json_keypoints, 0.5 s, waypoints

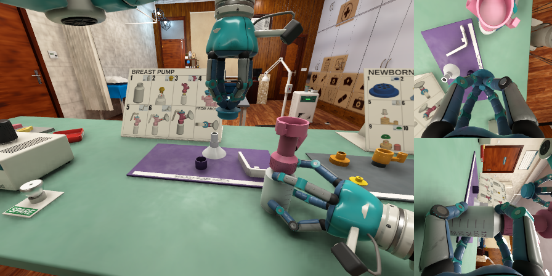R 437 80 56, 18 98 -5, 70 -9 71, 64, tips 0 -43 122, 35 0 123, 0 35 123, -41 0 122. L 424 198 199, 0 1 -100, -50 -87 -1, 6, tips 0 9 122, 10 0 122, 0 -11 122, -10 0 122. Base. Head 36 23. Camera 152 54 255, 75 53 -39, 58 -81 0
{"right": {"points": [415.4, -38.0, 62.0, 407.8, 83.7, 26.0, 466.9, 76.0, 85.5], "thumb": [0.0, -42.8, 122.3], "index": [35.3, 0.0, 122.8], "middle": [0.0, 34.7, 122.8], "ring": [-41.4, 0.0, 122.3]}, "left": {"points": [424.3, 197.4, 319.2, 417.6, 186.8, 199.1, 430.7, 209.6, 199.3], "thumb": [0.0, 9.2, 122.4], "index": [10.0, 0.0, 121.9], "middle": [0.0, -10.5, 122.3], "ring": [-9.9, 0.0, 122.1]}, "base": [0.0, 0.0, 0.000], "head": [0.620, 0.401]}

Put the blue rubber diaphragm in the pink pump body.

{"right": {"points": [415.3, -38.2, 60.8, 412.8, 82.9, 30.3, 461.4, 76.4, 79.2], "thumb": [0.0, -29.4, 120.3], "index": [12.3, 7.0, 114.8], "middle": [8.0, 11.8, 114.7], "ring": [-22.4, 8.0, 118.3]}, "left": {"points": [435.0, 97.0, 349.4, 430.8, 88.2, 229.4, 439.5, 106.2, 229.4], "thumb": [0.0, -2.6, 115.3], "index": [-5.8, 0.0, 112.8], "middle": [0.0, 6.3, 111.5], "ring": [5.9, 0.0, 112.4]}, "head": [0.618, 0.401]}
